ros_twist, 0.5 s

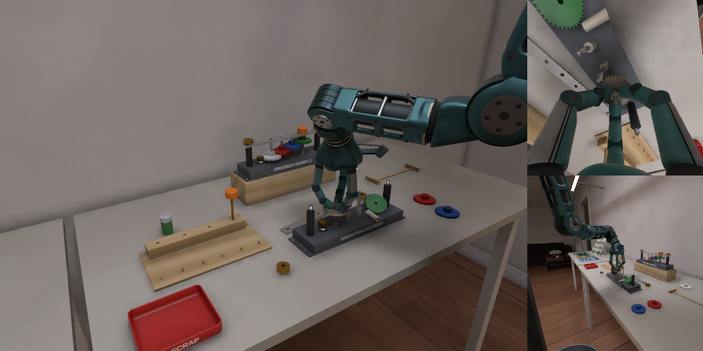R 401 106 884, 0 0 -100, -55 83 0, 11, tips 0 -13 152, 12 7 152, -12 7 152. Base. Camera -151 546 1257, 83 -39 -40, -44 -90 -3

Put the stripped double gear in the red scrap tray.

twist: {linear: {x: 0.000, y: 0.000, z: 0.038}, angular: {x: 0.00, y: 0.00, z: 0.00}}
gripper: {position: 0.000}
thumb: {thumb_x: 0.000, thumb_y: 0.000, thumb_z: 0.000}
index: {index_x: 0.000, index_y: 0.000, index_z: 0.000}
middle: {middle_x: 0.000, middle_y: 0.000, middle_z: 0.000}
cmd_vel: {linear: {x: 0.000, y: 0.000}, angular: {z: 0.000}}
